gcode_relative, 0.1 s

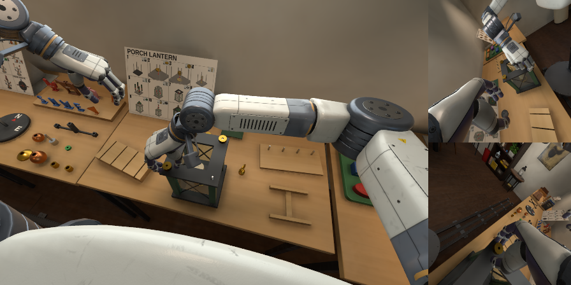R 330 203 985, 1 -1 -100, -32 95 -1, 31, tips 15 24 124, 24 70 126, 6 70 126, -10 40 66, -21 39 59. L 426 393 1107, 0 0 -100, -25 97 0, 44, tips 15 -17 124, 24 -77 125, 6 -76 125, -10 -40 66, -21 -39 59. Base. Head 14 55. Camera 120 16 1454, 56 14 -82, 24 -97 0

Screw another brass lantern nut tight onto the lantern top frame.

T1 G91 G1 X0.5 Y0.2 Z-0.6 A0.3 B-0.3 C10.4 S30.8
T2 G91 G1 X0.0 Y0.0 Z0.0 A0.0 B0.0 C0.0 S43.7
